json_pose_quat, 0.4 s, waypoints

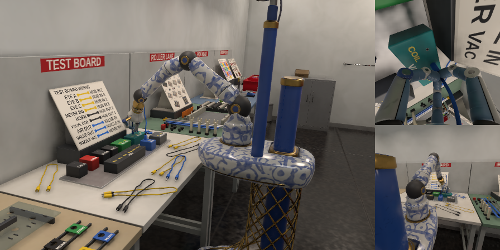R 682 -123 87, 37 -36 -86, 61 -61 51, 1, tips 0 -3 128, 9 6 133, -10 5 134. Base. Camera -202 1513 597, 31 -92 -25, -94 -33 5
{"arm": {"position": [0.682, -0.123, 0.087], "rotation": [0.245, 0.890, 0.370, 0.104], "gripper": 0.001, "thumb": [0.000, -0.003, 0.128], "index": [0.009, 0.006, 0.133], "middle": [-0.010, 0.005, 0.134]}, "base": [0.000, 0.000, 0.000]}

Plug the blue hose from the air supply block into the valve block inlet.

{"arm": {"position": [0.682, -0.123, 0.084], "rotation": [0.240, 0.892, 0.371, 0.100], "gripper": 0.000, "thumb": [0.000, -0.004, 0.128], "index": [-0.002, -0.001, 0.125], "middle": [0.002, -0.001, 0.124]}}
